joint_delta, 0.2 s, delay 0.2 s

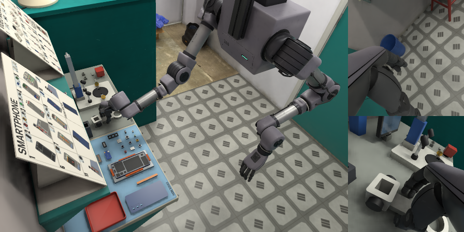R joints 33 -9 42 -48 -70 107, 621 -276 870, 21 1 -98, 11 -99 1, 42, tips 15 18 124, 23 75 126, 5 75 125, -11 40 66, -27 38 60. L joints -57 7 126 0 -51 0, 82 305 826, -33 10 -94, -94 8 34, 96, tips 15 12 123, 26 -105 124, 5 -106 125, -16 -106 122, -40 -102 103. Torso joints 569. Base. Camera 768 652 1857, -36 -58 -73, -88 48 5

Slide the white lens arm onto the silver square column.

R502500489498507508488t500506500i499491499m500494500r500501499l500500501 L499502500500500501500 B500500500
